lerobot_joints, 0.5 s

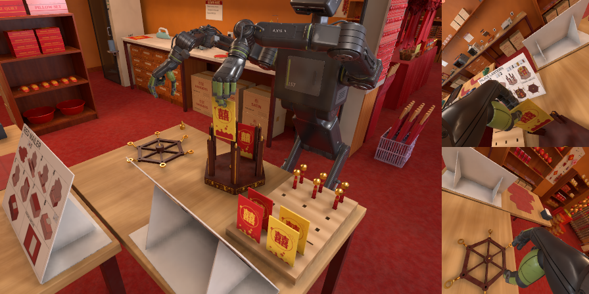R joints 126 66 -117 101 71 -77 67, 522 -400 244, 1 1 -100, 86 -51 0, 52, tips 15 13 124, 24 81 126, 6 80 125, -10 40 66, -21 39 59. L joints 119 5 -100 76 80 -84 82, 559 -35 310, 5 1 -100, -98 -20 -5, 0, tips 15 -39 123, 20 -53 125, 4 -53 126, -10 -40 66, -22 -39 60. Torso joints 409. Base. Camera 1169 530 626, -63 -59 -50, -68 73 0
{"right_j1.pos": 126.0, "right_j2.pos": 65.6, "right_j3.pos": -117.0, "right_j4.pos": 101.5, "right_j5.pos": 71.4, "right_j6.pos": -76.6, "right_j7.pos": 66.7, "right_grip.pos": 54, "right_thumb_x.pos": 15.0, "right_thumb_y.pos": 13.3, "right_thumb_z.pos": 124.2, "right_index_x.pos": 23.7, "right_index_y.pos": 80.7, "right_index_z.pos": 125.5, "right_middle_x.pos": 6.3, "right_middle_y.pos": 80.3, "right_middle_z.pos": 125.3, "right_ring_x.pos": -9.8, "right_ring_y.pos": 40.3, "right_ring_z.pos": 66.0, "right_little_x.pos": -21.4, "right_little_y.pos": 39.3, "right_little_z.pos": 59.2, "left_j1.pos": 118.9, "left_j2.pos": 4.8, "left_j3.pos": -99.9, "left_j4.pos": 76.0, "left_j5.pos": 80.2, "left_j6.pos": -84.2, "left_j7.pos": 82.3, "left_grip.pos": 0, "left_thumb_x.pos": 14.9, "left_thumb_y.pos": -39.3, "left_thumb_z.pos": 122.9, "left_index_x.pos": 20.2, "left_index_y.pos": -53.0, "left_index_z.pos": 124.6, "left_middle_x.pos": 3.5, "left_middle_y.pos": -53.4, "left_middle_z.pos": 125.9, "left_ring_x.pos": -9.7, "left_ring_y.pos": -40.3, "left_ring_z.pos": 65.7, "left_little_x.pos": -21.6, "left_little_y.pos": -39.3, "left_little_z.pos": 59.6, "t1.pos": 408.5, "forward.pos": 0.0, "left.pos": 0.0, "turn_left.pos": 0.0}

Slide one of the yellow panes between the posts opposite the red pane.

{"right_j1.pos": 126.0, "right_j2.pos": 65.7, "right_j3.pos": -117.0, "right_j4.pos": 101.5, "right_j5.pos": 71.4, "right_j6.pos": -76.5, "right_j7.pos": 66.6, "right_grip.pos": 54, "right_thumb_x.pos": 15.2, "right_thumb_y.pos": 13.3, "right_thumb_z.pos": 124.2, "right_index_x.pos": 23.7, "right_index_y.pos": 80.6, "right_index_z.pos": 125.6, "right_middle_x.pos": 6.1, "right_middle_y.pos": 80.7, "right_middle_z.pos": 125.2, "right_ring_x.pos": -9.9, "right_ring_y.pos": 40.3, "right_ring_z.pos": 66.0, "right_little_x.pos": -21.1, "right_little_y.pos": 39.1, "right_little_z.pos": 59.3, "left_j1.pos": 118.5, "left_j2.pos": 4.8, "left_j3.pos": -100.0, "left_j4.pos": 76.3, "left_j5.pos": 79.9, "left_j6.pos": -83.9, "left_j7.pos": 82.7, "left_grip.pos": 0, "left_thumb_x.pos": 17.8, "left_thumb_y.pos": -58.1, "left_thumb_z.pos": 116.1, "left_index_x.pos": 20.8, "left_index_y.pos": -49.5, "left_index_z.pos": 122.8, "left_middle_x.pos": 5.3, "left_middle_y.pos": -54.4, "left_middle_z.pos": 124.5, "left_ring_x.pos": -9.7, "left_ring_y.pos": -40.3, "left_ring_z.pos": 65.0, "left_little_x.pos": -21.5, "left_little_y.pos": -39.3, "left_little_z.pos": 59.7, "t1.pos": 408.6, "forward.pos": 0.1, "left.pos": 0.0, "turn_left.pos": 0.0}
